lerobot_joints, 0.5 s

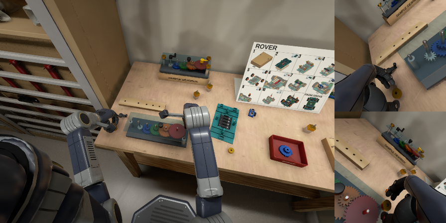R joints -71 23 47 95 -27 -75 15, 474 8 90, 0 0 -100, 100 9 0, 34, tips 15 22 125, 24 71 125, 6 71 125, -10 41 66, -21 39 59. L joints 92 -2 -56 104 21 -72 -38, 412 346 33, 0 0 -100, -100 1 0, 34, tips 15 -23 125, 24 -71 125, 6 -72 126, -10 -40 66, -21 -39 60. Torso joints 655. Base. Head 12 55. Camera 103 16 685, 56 12 -82, 21 -98 0
{"right_j1.pos": -71.0, "right_j2.pos": 23.2, "right_j3.pos": 46.8, "right_j4.pos": 95.2, "right_j5.pos": -27.3, "right_j6.pos": -74.6, "right_j7.pos": 14.6, "right_grip.pos": 35, "right_thumb_x.pos": 14.9, "right_thumb_y.pos": 22.2, "right_thumb_z.pos": 124.7, "right_index_x.pos": 24.0, "right_index_y.pos": 71.1, "right_index_z.pos": 125.0, "right_middle_x.pos": 5.9, "right_middle_y.pos": 70.8, "right_middle_z.pos": 124.9, "right_ring_x.pos": -9.9, "right_ring_y.pos": 40.5, "right_ring_z.pos": 65.6, "right_little_x.pos": -21.0, "right_little_y.pos": 38.9, "right_little_z.pos": 59.4, "left_j1.pos": 91.9, "left_j2.pos": -1.7, "left_j3.pos": -56.1, "left_j4.pos": 103.6, "left_j5.pos": 20.6, "left_j6.pos": -72.5, "left_j7.pos": -37.6, "left_grip.pos": 35, "left_thumb_x.pos": 15.0, "left_thumb_y.pos": -22.6, "left_thumb_z.pos": 124.7, "left_index_x.pos": 24.2, "left_index_y.pos": -71.2, "left_index_z.pos": 125.3, "left_middle_x.pos": 6.0, "left_middle_y.pos": -71.5, "left_middle_z.pos": 125.5, "left_ring_x.pos": -9.6, "left_ring_y.pos": -39.9, "left_ring_z.pos": 65.7, "left_little_x.pos": -21.4, "left_little_y.pos": -38.7, "left_little_z.pos": 60.0, "t1.pos": 654.9, "forward.pos": 0.0, "left.pos": 0.0, "turn_left.pos": 0.0, "pan.pos": 12.0, "tilt.pos": 55.0}

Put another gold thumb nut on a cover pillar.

{"right_j1.pos": -69.0, "right_j2.pos": 21.1, "right_j3.pos": 47.3, "right_j4.pos": 102.3, "right_j5.pos": -22.7, "right_j6.pos": -79.2, "right_j7.pos": 8.0, "right_grip.pos": 35, "right_thumb_x.pos": 15.0, "right_thumb_y.pos": 22.5, "right_thumb_z.pos": 124.8, "right_index_x.pos": 23.9, "right_index_y.pos": 71.2, "right_index_z.pos": 125.0, "right_middle_x.pos": 5.9, "right_middle_y.pos": 70.9, "right_middle_z.pos": 124.9, "right_ring_x.pos": -9.9, "right_ring_y.pos": 40.5, "right_ring_z.pos": 65.7, "right_little_x.pos": -21.0, "right_little_y.pos": 38.8, "right_little_z.pos": 59.1, "left_j1.pos": 92.0, "left_j2.pos": -1.7, "left_j3.pos": -56.1, "left_j4.pos": 103.6, "left_j5.pos": 20.5, "left_j6.pos": -72.5, "left_j7.pos": -37.6, "left_grip.pos": 35, "left_thumb_x.pos": 15.1, "left_thumb_y.pos": -22.7, "left_thumb_z.pos": 124.7, "left_index_x.pos": 24.2, "left_index_y.pos": -71.3, "left_index_z.pos": 125.3, "left_middle_x.pos": 6.0, "left_middle_y.pos": -71.3, "left_middle_z.pos": 125.7, "left_ring_x.pos": -9.6, "left_ring_y.pos": -40.0, "left_ring_z.pos": 65.8, "left_little_x.pos": -21.3, "left_little_y.pos": -38.6, "left_little_z.pos": 60.0, "t1.pos": 654.9, "forward.pos": 0.1, "left.pos": 0.0, "turn_left.pos": 0.0, "pan.pos": 11.9, "tilt.pos": 55.0}
